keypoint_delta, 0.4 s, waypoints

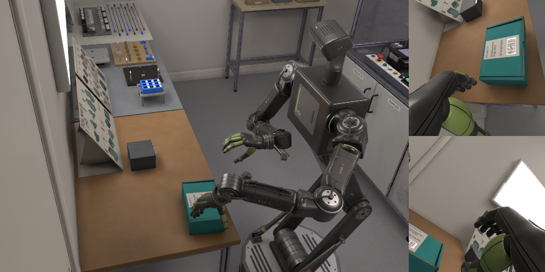R 152 1092 1341, -77 63 -15, -61 -78 -14, 66, tips 14 7 125, 21 88 126, 4 88 126, -13 86 123, -28 90 108. L 72 1111 1016, 11 99 -12, 72 -16 -68, 96, tips 15 12 123, 22 -106 124, 4 -106 125, -12 -107 122, -28 -104 102. Base. Camera 1278, 2 60 80, 100 -4 0

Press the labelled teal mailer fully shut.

R499498503509510502492489499t500493500i500506500m500507500r500509499l500505498 L502500496497501504504500498t500500500i500500500m500500500l500500500 B500500500
